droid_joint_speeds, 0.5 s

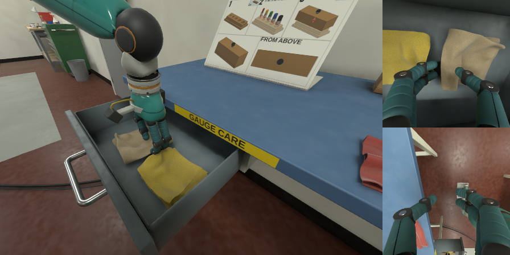R joints 62 124 -57 136 108 -69 -148, 273 -402 984, 1 0 -100, -100 0 -1, 36, tips 0 -27 146, 12 26 146, -12 26 147. L joints 51 85 -70 130 63 -73 -25, 300 346 778, 0 13 -99, -1 99 13, 34, tips 0 26 145, 12 -25 147, -12 -25 146. Torso joints 466. Base. Head 46 36. Camera 168 63 1031, 57 58 -58, 72 -70 0

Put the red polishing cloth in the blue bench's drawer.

[0.00, 0.00, 0.00, 0.00, 0.00, 0.00, 0.00, 0.71, 0.000, 0.000, 0.000, 0.000, 0.000, 0.000, 0.000, 0.000, 0.000, 0.00, 0.03, 0.02, 0.01, 0.04, 0.05, -0.03, 0.73, 0.000, 0.000, 0.000, 0.000, 0.000, 0.000, 0.000, 0.000, 0.000, 0.000, 0.000, 0.000, 0.000, 0.00, 0.00]
